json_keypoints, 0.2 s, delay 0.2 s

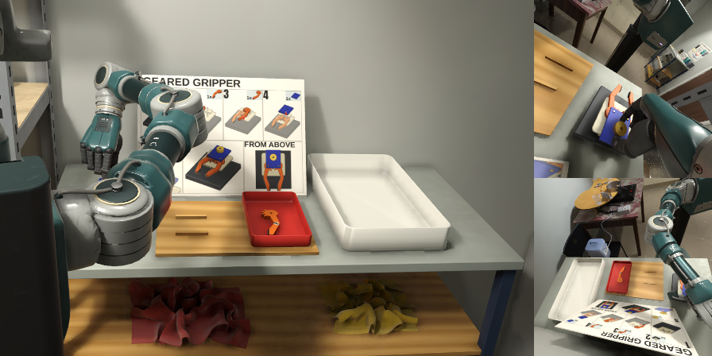R 563 -277 83, 0 1 -100, -85 52 0, 17, tips 16 24 124, 15 70 126, 6 44 74, -10 40 66, -22 40 59. Base. Camera -683 12 656, 80 -45 -41, -46 -89 7
{"arm": {"points": [562.7, -277.6, 202.6, 579.2, -286.4, 82.6, 547.4, -266.8, 82.6], "thumb": [15.6, 24.4, 124.2], "index": [15.4, 69.8, 125.7], "middle": [6.3, 43.8, 74.2], "ring": [-10.0, 40.2, 65.9], "little": [-22.0, 40.0, 58.9]}, "base": [0.0, 0.0, 0.000]}

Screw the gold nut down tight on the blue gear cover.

{"arm": {"points": [562.7, -277.7, 205.3, 581.0, -283.1, 85.4, 545.3, -273.0, 85.2], "thumb": [15.7, 24.4, 124.3], "index": [14.8, 69.4, 125.5], "middle": [6.3, 43.9, 74.5], "ring": [-10.0, 40.2, 65.8], "little": [-21.0, 39.1, 59.5]}, "base": [0.1, 0.0, 0.000]}
